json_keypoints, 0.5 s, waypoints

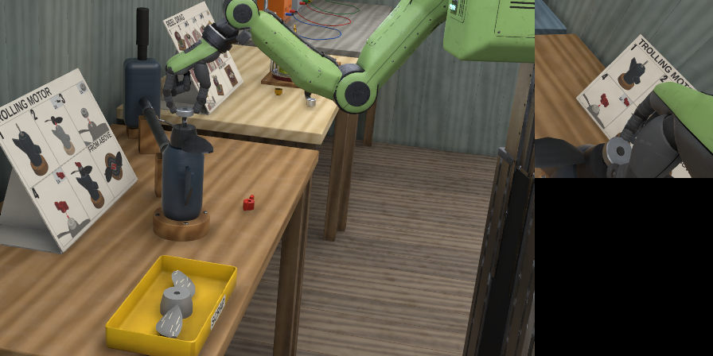R 616 -142 271, 0 0 -100, 100 4 0, 18, tips 15 24 124, 16 69 125, 7 45 62, -10 43 56. Base. Camera 687 1431 726, -15 -92 -36, -99 13 7
{"arm": {"points": [615.6, -142.2, 390.5, 596.8, -142.8, 270.5, 634.7, -141.3, 270.5], "thumb": [15.1, 24.1, 123.8], "index": [15.7, 69.1, 124.9], "middle": [6.8, 44.9, 62.5], "ring": [-10.0, 43.5, 55.9]}, "base": [0.0, 0.0, 0.000]}

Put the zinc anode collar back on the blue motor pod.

{"arm": {"points": [615.7, -142.1, 376.5, 604.3, -142.5, 256.5, 627.1, -141.6, 256.5], "thumb": [16.5, 39.7, 119.9], "index": [17.0, 54.3, 121.0], "middle": [6.8, 44.9, 62.4], "ring": [-10.0, 42.6, 55.9]}}
